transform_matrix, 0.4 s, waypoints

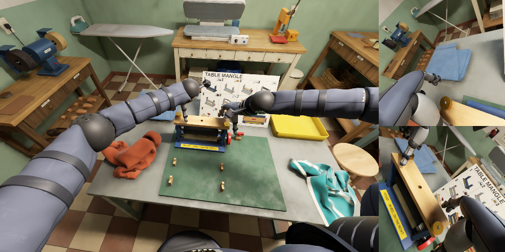R 542 -265 206, 0 0 -100, 97 23 0, 96, tips 15 -12 123, 24 106 124, 6 104 125, -10 40 66, -21 40 59. L 650 -57 206, 0 0 -100, -89 -46 0, 96, tips 15 12 123, 24 -106 124, 6 -106 125, -10 -40 66, -21 -39 60. Base. Camera 127 -14 708, 64 -12 -76, -18 -98 0
right matrix: -0.226 0.974 0.001 0.542 0.974 0.226 -0.003 -0.265 -0.003 0.000 -1.000 0.206; gripper: 0.096; thumb: 0.015 -0.012 0.123; index: 0.024 0.106 0.124; middle: 0.006 0.104 0.125; ring: -0.010 0.040 0.066; little: -0.021 0.040 0.059
left matrix: 0.463 -0.886 0.000 0.650 -0.886 -0.463 -0.003 -0.057 0.003 0.001 -1.000 0.206; gripper: 0.096; thumb: 0.015 0.012 0.123; index: 0.024 -0.106 0.124; middle: 0.006 -0.106 0.125; ring: -0.010 -0.040 0.066; little: -0.021 -0.039 0.060
base: 0.000 0.000 0.000

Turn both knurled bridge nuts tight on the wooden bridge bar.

right matrix: -0.226 0.974 0.001 0.544 0.974 0.226 -0.003 -0.265 -0.003 0.000 -1.000 0.202; gripper: 0.070; thumb: 0.015 0.005 0.124; index: 0.024 0.085 0.125; middle: 0.006 0.087 0.125
left matrix: 0.463 -0.886 0.000 0.650 -0.886 -0.463 -0.003 -0.057 0.003 0.001 -1.000 0.202; gripper: 0.074; thumb: 0.015 -0.005 0.124; index: 0.024 -0.089 0.126; middle: 0.006 -0.090 0.125; ring: -0.010 -0.041 0.066; little: -0.022 -0.039 0.060
